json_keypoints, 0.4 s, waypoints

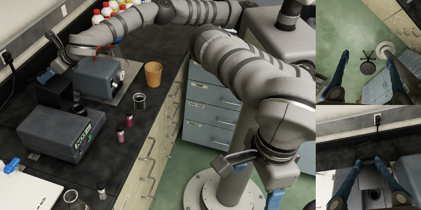R 843 -110 235, 65 -35 -67, -48 -88 0, 42. L 351 531 366, 0 0 -100, 0 -100 0, 124. Camera 579 767 890, -12 -70 -70, -99 17 1
{"right": {"points": [765.2, -67.4, 316.2, 857.9, -82.8, 235.4, 828.3, -137.0, 235.4]}, "left": {"points": [351.0, 530.7, 486.5, 351.0, 458.9, 366.3, 351.0, 602.9, 366.6]}}

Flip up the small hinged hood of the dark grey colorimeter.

{"right": {"points": [787.9, -79.3, 304.0, 885.6, -89.9, 225.5, 849.2, -156.4, 225.7]}, "left": {"points": [351.2, 531.1, 486.3, 351.2, 459.1, 366.3, 351.2, 603.1, 366.3]}}
